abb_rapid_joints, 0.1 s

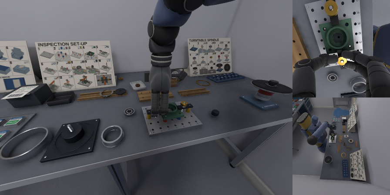R joints 144 32 -101 137 -67 44 24, 438 -69 57, 0 0 -100, -100 8 0, 11, tips 0 -19 158, 15 10 158, -15 19 159. Torso joints 282. Base. Head -3 34. Camera 142 -9 316, 83 -4 -56, -5 -100 0
MoveAbsJ [143.9,32.1,-100.6,136.6,-67.4,44.1,23.8], vmax, fine, tool0;
g_MoveTo 11.2;
Set_thumb [0.0,-18.9,158.4];
Set_index [15.2,10.4,158.2];
Set_middle [-15.2,19.3,159.4];
Set_torso [281.9];
Set_base [0.0,0.0,0.0];
Set_head [-3.0,34.1];

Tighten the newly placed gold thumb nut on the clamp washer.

MoveAbsJ [143.8,31.9,-100.3,136.6,-67.4,44.2,26.1], vmax, fine, tool0;
g_MoveTo 0.4;
Set_thumb [0.0,-4.0,149.9];
Set_index [15.2,6.9,155.5];
Set_middle [-15.2,2.1,149.9];
Set_base [0.0,0.1,0.0];
